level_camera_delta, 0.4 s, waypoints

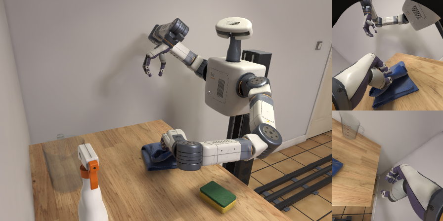R -41 254 1075, 0 100 0, -98 0 -22, 32, tips 15 23 125, 21 70 125, 4 70 125, -13 71 122, -28 73 109. L 51 460 761, -12 82 56, 18 57 -80, 1, tips 15 -32 124, 20 -49 125, 5 -48 126, -13 -47 122, -28 -49 109. Camera 521, 2 38 93, 100 -4 0

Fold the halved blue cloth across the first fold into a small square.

R500500501500500500501t500500500i500500500m500500500r500500500l500500500 L501524496500500500499t501497499i501493500m499491499r499486501l499490501
